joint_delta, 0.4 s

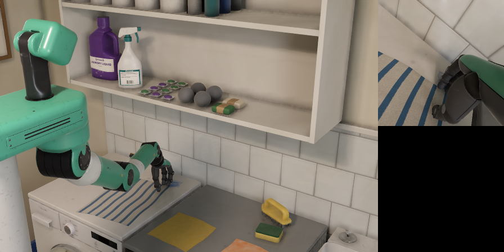R joints -23 49 36 -10 -50 16, 849 313 21, 0 0 -100, 98 18 0, 42, tips 21 27 153, 30 89 155, 5 89 154. Camera -658 -972 1124, 74 55 -38, 59 -81 -1

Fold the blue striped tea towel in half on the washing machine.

R500498497499504501492t500505500i500495500m500495500
